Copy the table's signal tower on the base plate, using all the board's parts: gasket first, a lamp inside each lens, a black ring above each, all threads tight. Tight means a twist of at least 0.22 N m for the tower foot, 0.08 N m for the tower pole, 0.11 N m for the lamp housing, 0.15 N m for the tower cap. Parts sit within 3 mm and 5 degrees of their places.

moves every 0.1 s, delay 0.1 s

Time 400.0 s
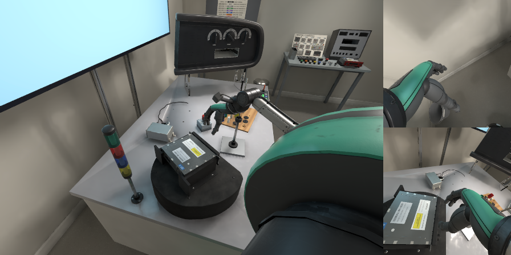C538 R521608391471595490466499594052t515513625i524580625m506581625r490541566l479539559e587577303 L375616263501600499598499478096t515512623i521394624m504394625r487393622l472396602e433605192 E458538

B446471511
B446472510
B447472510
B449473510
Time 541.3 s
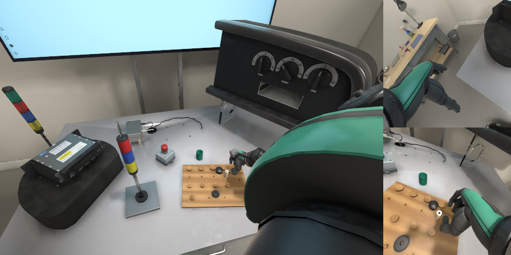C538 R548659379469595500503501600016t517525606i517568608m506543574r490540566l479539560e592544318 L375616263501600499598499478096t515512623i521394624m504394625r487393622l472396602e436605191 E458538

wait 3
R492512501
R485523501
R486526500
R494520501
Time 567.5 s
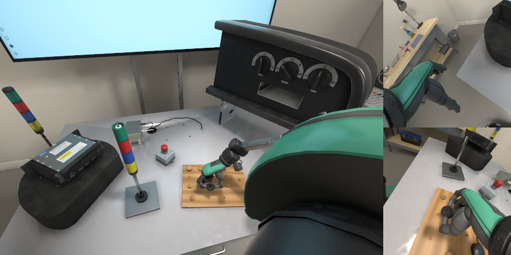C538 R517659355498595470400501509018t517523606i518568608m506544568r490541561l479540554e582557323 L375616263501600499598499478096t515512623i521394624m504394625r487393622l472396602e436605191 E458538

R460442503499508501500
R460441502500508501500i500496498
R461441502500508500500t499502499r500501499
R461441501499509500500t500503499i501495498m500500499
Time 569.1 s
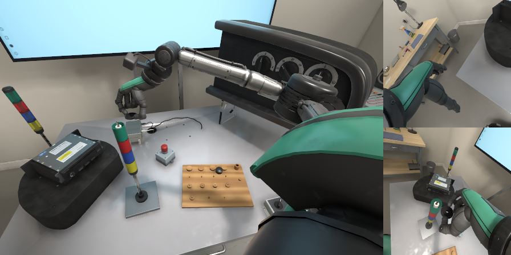C538 R452570355484595473415500552019t517523607i517568608m506544565r490542558l478541553e560546336 L375616263501600499598499478096t515512623i521394624m504394625r487393622l472396602e437605191 E458538

Rt499502499i500496498m500499502
hold
R501500500
hold
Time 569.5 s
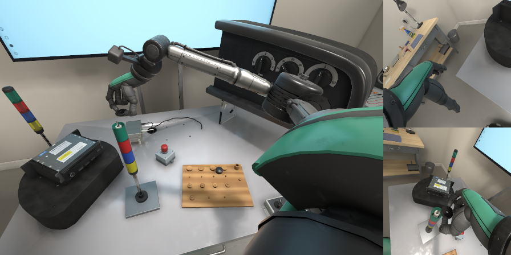C538 R450569355484595473415500552018t517523607i517568608m506544568r490541560l479540554e558546337 L375616263501600499598499478096t515512623i521394624m504394625r487393622l472396602e436605191 E458538

hold
R497501494
R494503488
R494504486
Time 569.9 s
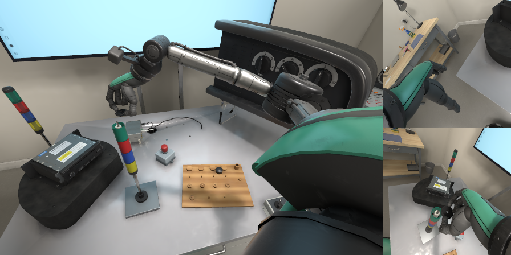C538 R449569353484595473415500552018t517523607i517568608m506543568r490541560l479540554e558546337 L375616263501600499598499478096t515512623i521394624m504394625r487393622l472396602e437605191 E458538

R495505488
R496506494
R496508498
R498509501
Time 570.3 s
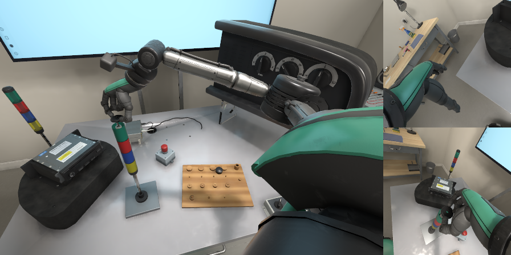C538 R447572350484595474415500552018t517523607i517568608m506543568r490541560l479540554e557547337 L375616263501600499598499478096t515512623i521394624m504394625r487393622l472396602e436605191 E458538

R500510501
R501511500
R501510499
R500506499
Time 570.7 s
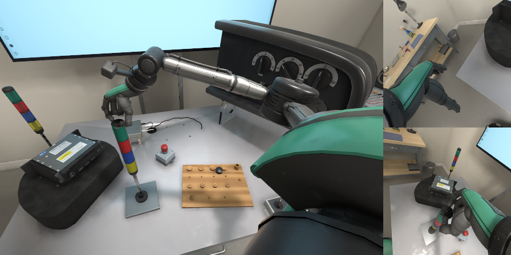C538 R446576350484595473415500552018t517523607i517568608m506543568r490541560l479540554e557549336 L375616263501600499598499478096t515512623i521394624m504394625r487393622l472396602e437605191 E458538

R500502500
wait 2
Ri501494498
Rt499501499i500497499
R500501500t499500500i500500501
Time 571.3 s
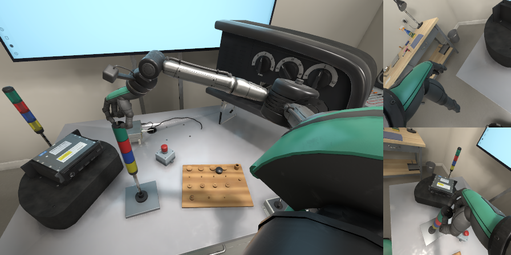C538 R446577350484595474415500552018t517523607i517569608m506543568r490541560l479540554e557549337 L375616263501600499598499478096t515512623i521394624m504394625r487393622l472396602e436605191 E458538

R500500500t500499500i500501500
Rt500498500i500502500
Rt500497500i500503500
R500499499t499496500i499503500
R501495501t498491502i499508500m500500503r500500502l500500502
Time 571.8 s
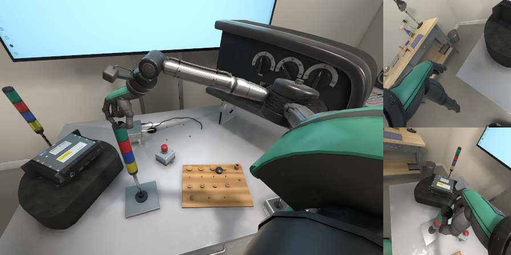C538 R446577350484595473415500552022t517521606i517571608m506543568r490541560l479540554e557549336 L375616263501600499598499478096t515512623i521394624m504394625r487393622l472396602e437605191 E458538

R503487504t498493502m500500504
R504482506t499497501m500500505r500500502
R504483506r500500502l500500502
R503488504m500500502
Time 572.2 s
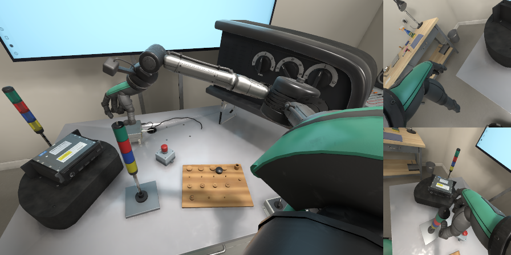C538 R448572351484595474415500552032t515514608i516579608m506543573r490541562l479540556e557547337 L375616263501600499598499478096t515512623i521394624m504394625r487393622l472396602e436605191 E458538

Rt501501499r500500502l500500502
R500498501m500500501r500500502
Rl500499501
Rr500499501
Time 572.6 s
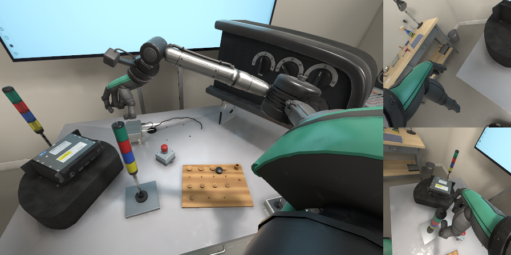C538 R448569353484595473415500552031t516515607i516579608m506543574r490541565l478540559e557547337 L375616263501600499598499478096t515512623i521394624m504394625r487393622l472396602e436605191 E458538

Rt500500501i500501502m500500501
Rt501496508i500507510m499501512
Rt501487514i502517515m498515534
Rt499479514i504522512m499537546
Rt498479507i507516505m501557535r500500501l501500501
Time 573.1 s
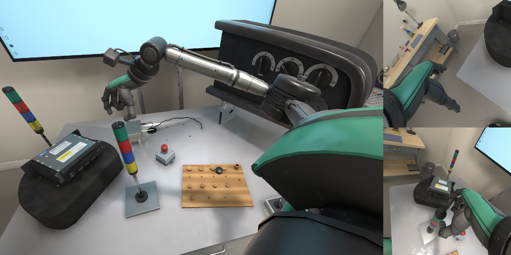C538 R448569352484595473415500552051t517506619i517593622m505550601r490540565l478539559e557547337 L375616263501600499598499478096t515512623i521394624m504394625r487393622l472396602e436605191 E458538

Rt501486501i506507501m502545515
Rt499494499i504502500m502527501
hold
hold
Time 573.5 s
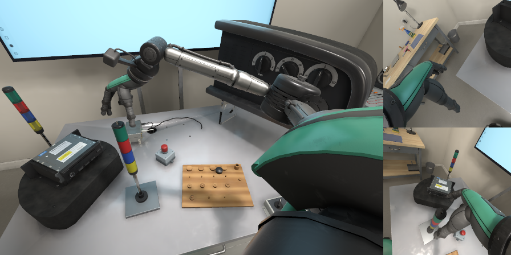C538 R448569352484595473415500552096t516488623i524605624m507604626r490540566l479539560e557547337 L375616263501600499598499478096t515512623i521394624m504394625r487393622l472396602e436605191 E458538

Rm500501500
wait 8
R506497509t500509501i500496501m500496500
R512496517500501500500t500515502i500491501m500490500e508494499
R517502518500502500500t500516501i500488500m500488500
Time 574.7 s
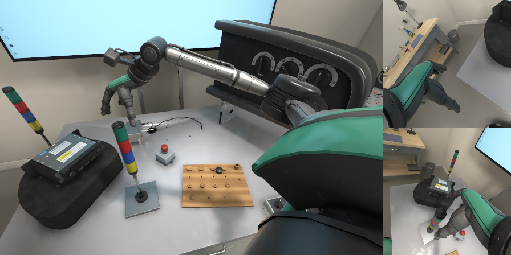C538 R450569355484595474415500552095t515493624i524602625m507604625r490540566l479539560e559546337 L375616263501600499598499478096t515512623i521394624m504394625r487393622l472396602e437605191 E458538

R521512514501503499500t500513500i500489500m500488500
R530526511502506499500t500511500i500489500m500488500
R538538512503510498500i500488500m500488500
R544546511503513497500t500507500i500489500m500488500
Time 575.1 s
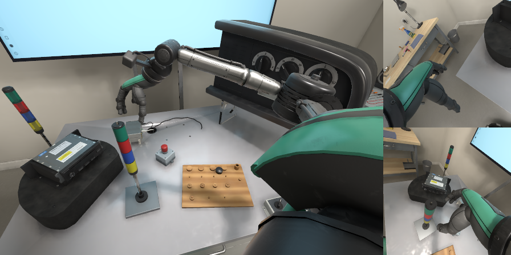C538 R459576361483596476418500558062t515510624i524587626m507587625r490540566l479539560e570545333 L375616263501600499598499478096t515512623i521394624m504394625r487393622l472396602e437605191 E458538

R545548511503513497500i500495500m500495500
R545549511503514497500i500496500m500495500
R544549512504514496500t500500499i500499500m500499500
R544549513504515496500t500505499i500496499m500496499r500500498l500500498
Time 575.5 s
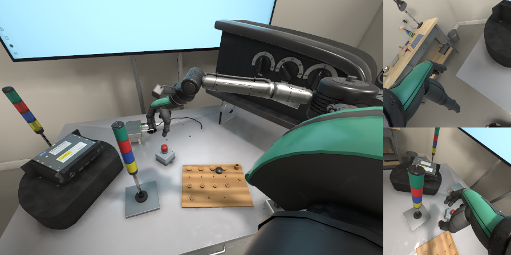C538 R477596366483597484431500572048t515516624i524578626m507578625r490540566l479539560e583543326 L375616263501600499598499478096t515512623i521394624m504394625r487393622l472396602e436605191 E458538

R544548513503516496500t500501500i500499500m500499500r499500500l500500499
R544547513503516495500t500504500i500497500m500497500r500500499l500500499
R544547513503516495500t500499501i500501501m500500501r500500501l500500501
R545547514503516495500i500501500m500501500
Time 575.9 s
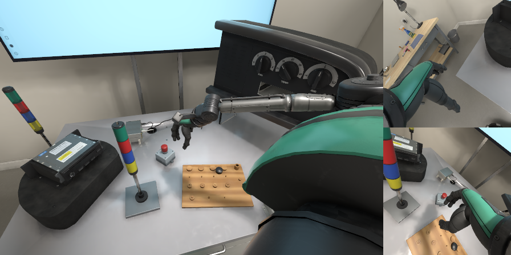C538 R495615372487599492448500586042t515519624i524575625m507576625r490540565l479539559e589541322 L375616263501600499598499478096t515512623i521394624m504394625r487393622l472396602e436605191 E458538

R545547515502516495500
R545547515502515495500
R545547514502515495500
R545546514502515495500
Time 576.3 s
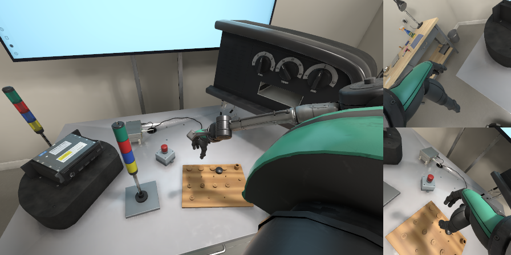C538 R514635378492600497468500595045t515517625i524577625m507577625r490540566l479539560e589543321 L375616263501600499598499478096t515512623i521394624m504394625r487393622l472396602e436605191 E458538

R545546514501514495500
R545546514501513495500
R542544513501512496500
R532536510501509497500
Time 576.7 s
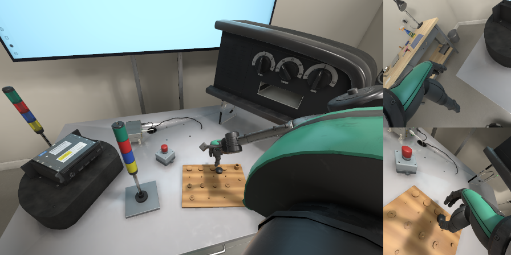C538 R532654384498600499487501599045t515517625i524577625m507577625r490540566l479539560e587550322 L375616263501600499598499478096t515512623i521394624m504394625r487393622l472396602e436605191 E458538

R522526506501506498500e492512503
R510513503
R503503501
R500500499
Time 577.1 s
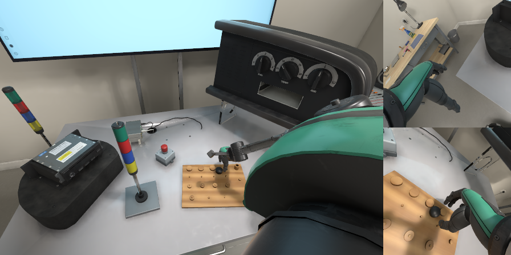C538 R540663387499600500494500600045t515517625i524577625m507577625r490540566l479539560e585553322 L375616263501600499598499478096t515512623i521394624m504394625r487393622l472396602e436605191 E458538

hold
hold
R495507500
R490515500
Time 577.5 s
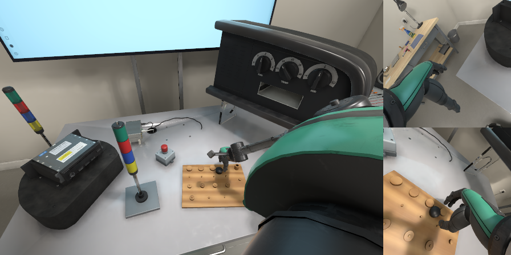C538 R540663387500600500494500600045t515517625i524577625m507577625r490540566l479539560e585553323 L375616263501600499598499478096t515512623i521394624m504394625r487393622l472396602e436605191 E458538

R490521499
R494521499
R497518499
R498512500
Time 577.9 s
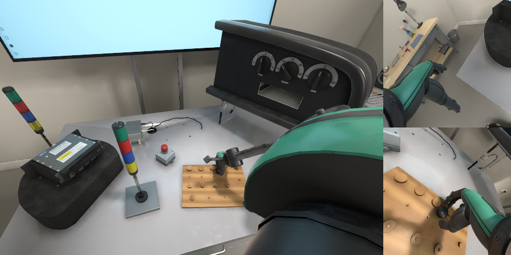C538 R537672386500600500494500600045t515517625i524577625m507577625r490540566l479539560e580561323 L375616263501600499598499478096t515512623i521394624m504394625r487393622l472396602e437605191 E458538

R499506500
hold
hold
Rt500504499i500498500m500498500
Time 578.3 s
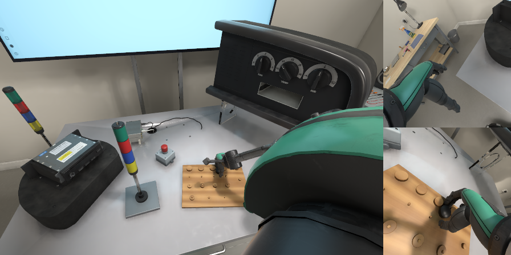C538 R537673387500600500494500600045t515517625i524576625m507577625r490540566l479539560e579562323 L375616263501600499598499478096t515512623i521394624m504394625r487393622l472396602e437605191 E458538

Rt500509499i500492500m500492500
Rt500505500i500495500m500494500
Rt500505500m500498500r500500499l500500499
Rt501511498i499495499m500496499r500500497l500500497
Rt501514497i499493499m499494498l501500497
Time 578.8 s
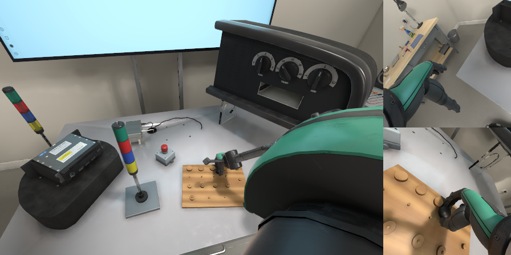C538 R537673387500600500494500600033t515524624i524572625m507572625r490540566l479539559e579562323 L375616263501600499598499478096t515512623i521394624m504394625r487393622l472396602e437605191 E458538

Ri499492498r500500497
Ri499491498m500493498r500500497l501501498
Rr500500497l501500498
Rt501511497i499492499r500500497l500500498
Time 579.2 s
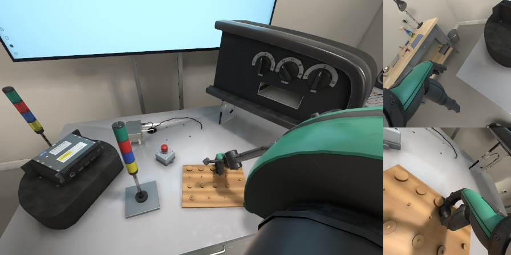C538 R537674387500600500494500600029t515526624i524571625m506570625r490540562l479540556e579562323 L375616263501600499598499478096t515512623i521394624m504394625r487393622l472396602e437605191 E458538

Rr500500497l500500498
R501499499
R500492499r500501498l500501498
R498482500500498500500
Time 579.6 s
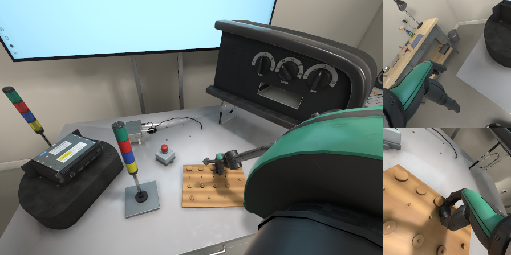C538 R537673386500600500494500600029t515526624i524571625m507570625r490540559l479540553e580561323 L375616263501600499598499478096t515512623i521394624m504394625r487393622l472396602e437605191 E458538

R490472499500490500500
R480467496500481500500t500512497r499501498l500501499
R469460494500472500500
R463454493499467500500
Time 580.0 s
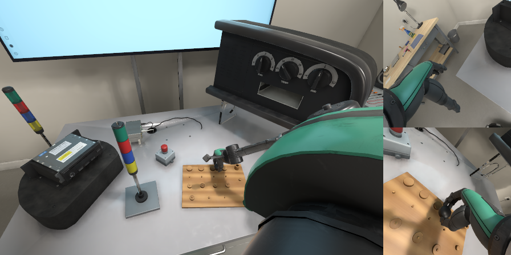C538 R531662385500600500477500597029t515526624i524570625m507570625r490541557l478541552e584553323 L375616263501600499598499478096t515512623i521394624m504394625r487393622l472396602e436605191 E458538

R462451492499466500500r500502499
R465453492500468501500
R466454492500470501500
R467454491499470501500
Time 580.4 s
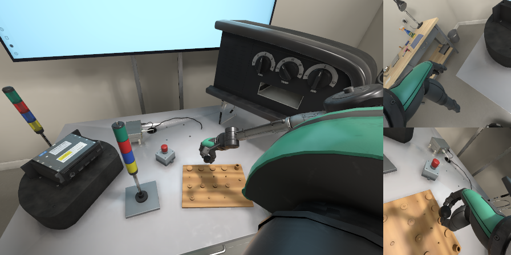C538 R517643382500600501436500577029t514526624i524570625m507570625r490543556l478542551e587544322 L375616263501600499598499478096t515512623i521394624m504394625r487393622l472396602e437605191 E458538

R466452491499469501500
R463449490499468501500
R460446489499466500500
R459445488499464500500
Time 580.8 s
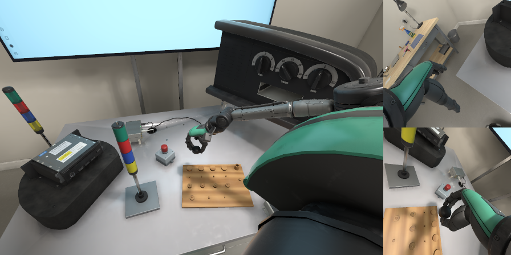C538 R503623378500600500410500543029t514526624i524570625m507570625r490543556l478542551e586542324 L375616263501600499598499478096t515512623i521394624m504394625r487393622l472396602e436605191 E458538

R460445488499464501500
R460445487499464501500
R459445486499464500500e465502521
R458445486499465500500
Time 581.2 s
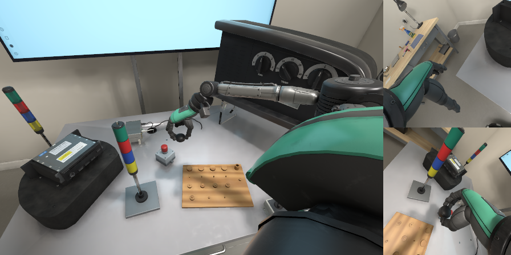C538 R487601373500600501400500494029t514526624i524570625m507570625r490543556l478542551e576543330 L375616263501600499598499478096t515512623i521394624m504394625r487393622l472396602e436605191 E458538

R457446486499465500500
R456448484499465500500
R455450482499465500500t502512497
R453454480500465500500
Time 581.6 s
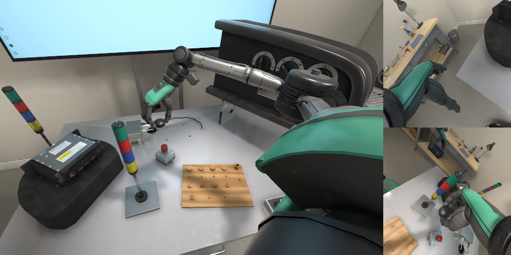C538 R470580366500600500415500448029t514526624i524570625m507570625r490543556l478542551e554542338 L375616263500600499598499478096t515512623i521394624m504394625r487393622l472396602e436605191 E458538

R452460479500464500500
R451470477500464500500e421479497
R453482477500468500500
R463494481501479499500
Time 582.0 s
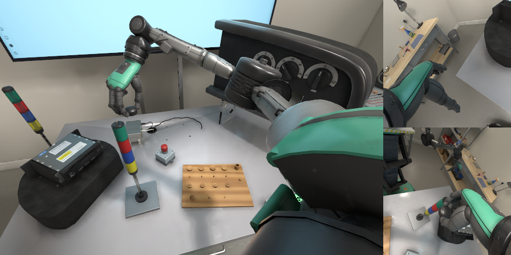C538 R451565358500600500451499413029t515526624i524570625m507570625r490543556l478542551e523535337 L375616263500600499598499478096t515512623i521394624m504394625r487393622l472396602e436605191 E458538

R475503487500491499500
R489503495500498500500
hold
hold
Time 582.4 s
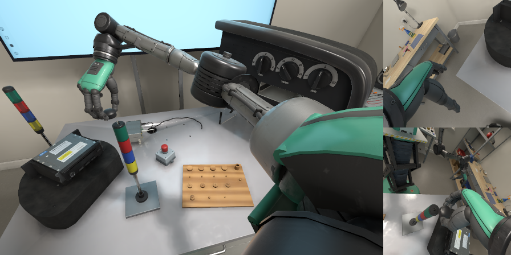C538 R442565353501600500463500407029t515526624i524570625m507570625r490543556l478542551e515534335 L375616263501600499598499478096t515512623i521394624m504394625r487393622l472396602e437605191 E458538

hold
hold
R508501495
R516502492
